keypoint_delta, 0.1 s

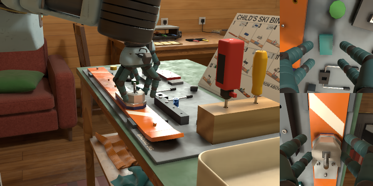R -10 257 809, 2 100 -1, -92 1 -38, 63, tips 19 -41 131, 19 39 132, -19 32 131, -19 -33 131. L 8 259 1030, 0 100 0, 83 0 56, 44, tips 19 30 131, 19 -30 131, -19 -30 131, -19 30 131. Base. Camera 1140, 0 30 95, 100 0 0

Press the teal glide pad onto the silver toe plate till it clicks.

R500497500506500502496500498t500498500i500503500m500485497r500515497 L500525501503501503496501497t500500500i500500500m500500500r500500500 B500500500
